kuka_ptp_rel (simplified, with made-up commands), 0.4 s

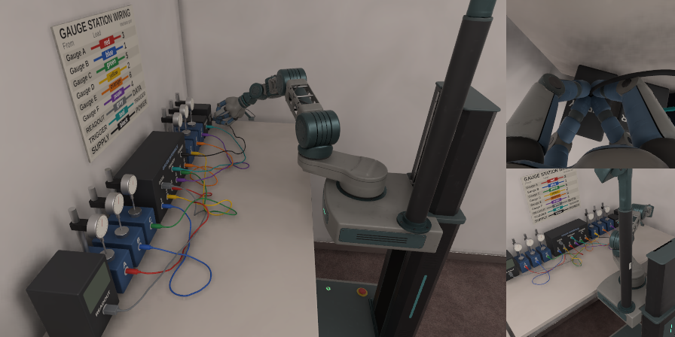R joints 23 46 66 57 -44 15 -93, 650 -549 912, 79 -16 -59, 43 83 34, 5, tips 0 -13 156, 13 0 157, 0 11 156, -10 0 155. Torso joints 593. Base. Camera 286 957 1566, 11 -85 -52, -99 -13 0

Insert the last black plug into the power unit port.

PTP_REL {A1 -0.10, A2 -0.77, A3 0.26, A4 -0.57, A5 0.60, A6 -0.08, A7 0.57}
GRIP(0.0)
SET_index({index_x -1.1, index_y 0.0, index_z -1.0})
SET_middle({middle_x 0.0, middle_y -1.2, middle_z -1.1})
SET_ring({ring_x 1.2, ring_y 0.0, ring_z -1.1})
